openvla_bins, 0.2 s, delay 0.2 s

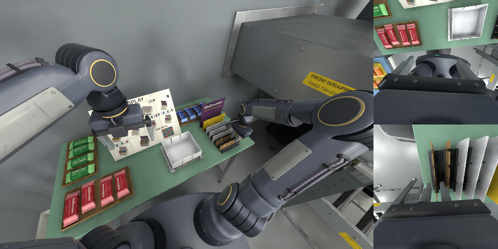R 272 76 707, -1 66 75, -46 -67 58, 22. L -168 50 384, 0 66 75, 96 -21 18, 110. Base. Camera 1533, 0 -66 -75

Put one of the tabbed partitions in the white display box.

128 132 133 128 128 128 0 128 128 128 128 128 128 255 128 128 128
